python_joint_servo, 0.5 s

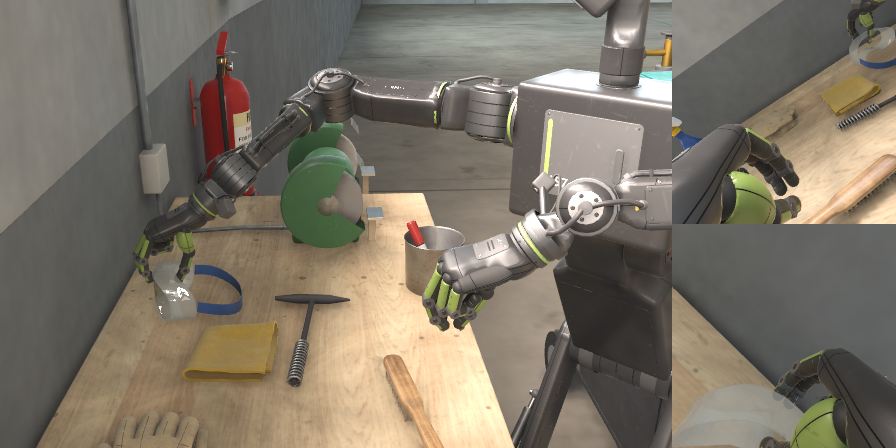R joints 100 71 -119 82 48 -42 70, 565 -556 73, 16 -11 -98, 82 -53 20, 35, tips 16 19 124, 24 70 125, 7 69 126, -10 41 58, -21 39 53. L joints 106 40 -106 109 83 -34 32, 497 25 182, 5 -23 -97, -69 70 -20, 6, tips 15 -36 125, 24 -57 125, 6 -57 125, -10 -40 66, -22 -39 60. Torso joints 470. Camera 1171 486 648, -66 -65 -38, -70 71 -2
right.servo_j([1.739, 1.245, -2.069, 1.435, 0.831, -0.740, 1.226])
right.gripper.move(0.035)
right.move_thumb(0.016, 0.019, 0.124)
right.move_index(0.024, 0.070, 0.125)
right.move_middle(0.007, 0.069, 0.126)
right.move_ring(-0.010, 0.041, 0.058)
right.move_little(-0.021, 0.039, 0.053)
left.servo_j([1.849, 0.705, -1.852, 1.894, 1.440, -0.588, 0.564])
left.gripper.move(0.006)
left.move_thumb(0.015, -0.036, 0.125)
left.move_index(0.024, -0.057, 0.125)
left.move_middle(0.006, -0.057, 0.125)
left.move_ring(-0.010, -0.040, 0.066)
left.move_little(-0.022, -0.039, 0.060)
torso.move(0.470)

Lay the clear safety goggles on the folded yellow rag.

right.servo_j([1.823, 1.238, -2.020, 1.492, 0.877, -0.890, 1.186])
right.gripper.move(0.021)
right.move_thumb(0.016, 0.038, 0.120)
right.move_index(0.023, 0.061, 0.123)
right.move_middle(0.006, 0.059, 0.122)
right.move_ring(-0.010, 0.041, 0.057)
right.move_little(-0.021, 0.040, 0.052)
left.servo_j([1.848, 0.706, -1.853, 1.893, 1.439, -0.586, 0.563])
left.move_thumb(0.015, -0.036, 0.124)
left.move_little(-0.021, -0.039, 0.060)
torso.move(0.471)
